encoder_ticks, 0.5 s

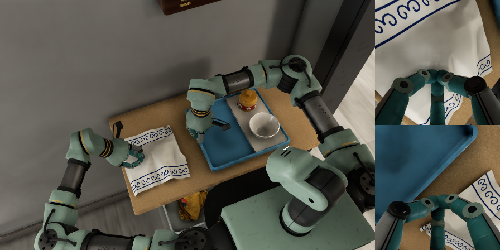R joints 97 7 -88 96 -117 107 132, 438 64 95, -1 6 -100, -25 97 6, 0, tips 0 -5 145, 5 4 147, -5 4 147. L joints 64 65 -60 100 -99 94 -88, 463 284 45, 0 -57 -82, 0 -82 57, 0, tips 0 6 147, 5 -3 147, -5 -3 146. Torso joints 252. Base. Camera -74 246 1006, 53 -15 -84, -35 -94 -5
3149,2126,1043,3143,720,3261,3544,0,0,-5,145,5,4,147,-5,4,147,2777,2784,1360,3184,924,3123,1052,0,0,6,147,5,-3,147,-5,-3,146,252,0,0,2048

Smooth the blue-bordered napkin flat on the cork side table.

3126,2039,1028,2881,721,3232,3488,47,0,23,125,-31,-18,110,31,-18,110,2762,2781,1358,3183,922,3106,1053,48,0,-25,123,-32,18,109,30,17,110,252,0,0,2048
